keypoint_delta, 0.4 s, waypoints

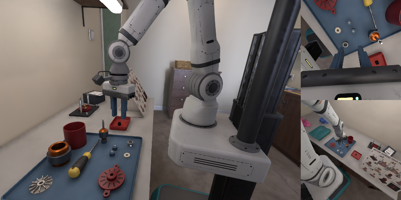R -106 224 486, 0 100 1, -90 -1 43, 32. Base. Camera 1164, 2 31 95, 100 -6 0

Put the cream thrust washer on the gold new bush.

R538611462501499498501499498 B500500500
